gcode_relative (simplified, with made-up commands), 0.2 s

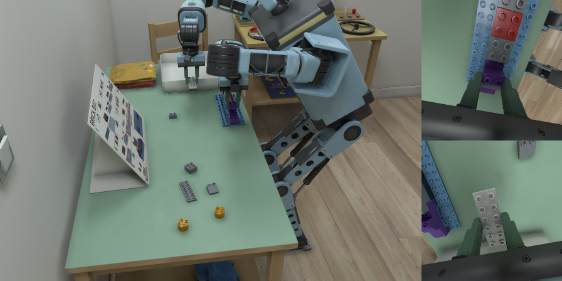R 460 -98 116, 0 0 -100, 100 1 0, 31. L 310 51 73, 1 0 -100, -100 -1 -1, 31. Base. Camera 559 1457 893, -9 -81 -57, -99 12 -1

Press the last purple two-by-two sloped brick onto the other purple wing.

T1 G91 G1 X0.0 Y0.0 Z0.0 A0.0 B0.0 C0.0 S0.5
T2 G91 G1 X-0.1 Y-0.2 Z-0.4 A0.0 B0.0 C0.0 S20.7
